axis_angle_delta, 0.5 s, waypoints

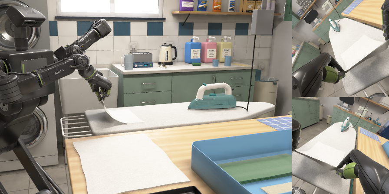R 473 43 128, -21 21 -96, 71 71 0, 0, tips 14 39 125, 17 52 126, 7 45 63, -10 43 56, -22 42 51. L 340 175 130, -2 2 -100, -71 -71 0, 0, tips 15 -37 125, 17 -50 125, 6 -45 63, -10 -43 56, -22 -42 51. Camera 1248 -1046 462, -44 87 -24, 89 45 1

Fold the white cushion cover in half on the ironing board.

right position: 3.0 2.8 -1.1; rotation: 0.03 0.14 0.99 0.9; gripper: 0.0; thumb: 0.3 2.5 -1.0; index: 0.4 -2.4 -1.1; middle: 0.0 0.0 0.1; ring: 0.0 0.0 0.0; little: 0.0 0.0 0.0
left position: 2.9 2.4 -1.2; rotation: -0.39 -0.58 0.72 0.9; gripper: 0.0; thumb: 0.2 -2.4 -1.0; index: 0.5 2.2 -1.1; middle: 0.0 0.0 0.0; ring: 0.0 0.0 0.0; little: 0.0 0.0 0.1
